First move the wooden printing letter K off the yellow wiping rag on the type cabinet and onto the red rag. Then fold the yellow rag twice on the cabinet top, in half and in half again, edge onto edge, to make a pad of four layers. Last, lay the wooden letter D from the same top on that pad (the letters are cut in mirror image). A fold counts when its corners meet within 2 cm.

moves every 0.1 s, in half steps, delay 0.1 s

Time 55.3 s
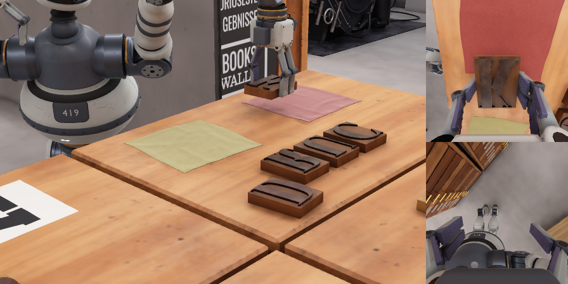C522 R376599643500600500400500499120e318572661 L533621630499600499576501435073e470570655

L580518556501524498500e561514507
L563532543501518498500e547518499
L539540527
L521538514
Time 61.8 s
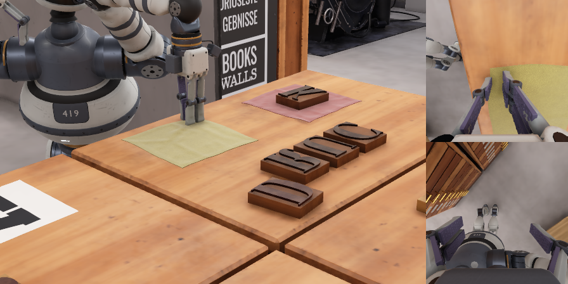C522 R376599643500600500400500499120e319572661 L486631612501600499565499424020e436572658

L502506501502500501494
L503506499501500503494
L503504497499500502495
L503504497500500500500
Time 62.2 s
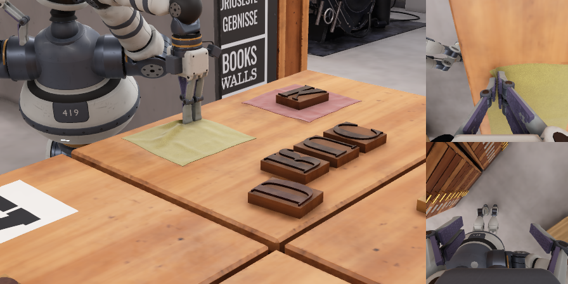C522 R376599643500600500400500499120e318572661 L486632612500600500565500424003e436572658

L503506497
hold
L503506497
hold
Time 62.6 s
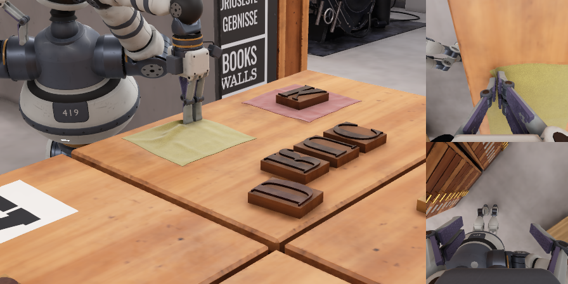C522 R376599643500600500400500499120e318572661 L487632612500600500565500424002e437572657

hold
L501506498
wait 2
L503490497
L505478493
L508460490
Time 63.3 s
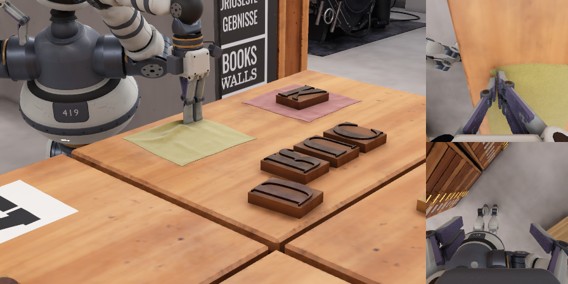C522 R376599643500600500400500499120e318572661 L487631611500600500564500424002e437572657

L510448489
L513444486
L517448483
L514460484
